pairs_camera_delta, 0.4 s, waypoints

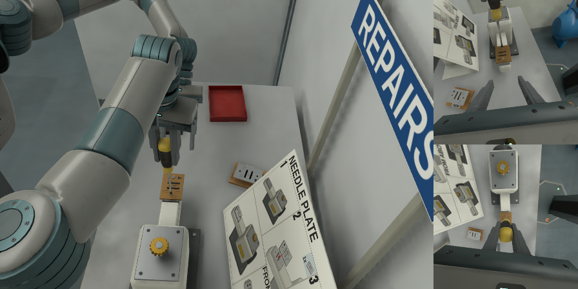R -111 27 778, -4 66 75, -97 -19 12, 29. L -110 1 979, -5 99 12, -100 -5 -2, 70. Base. Camera 870, 4 -66 -75

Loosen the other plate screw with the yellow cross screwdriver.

R: position x=-1 y=+3 z=+3 rotation rx=+0.8 ry=-12.7 rz=-14.5 grip=-29 | L: position x=+0 y=+0 z=+0 | base forward=+0 left=+0 turn_left=+0.0
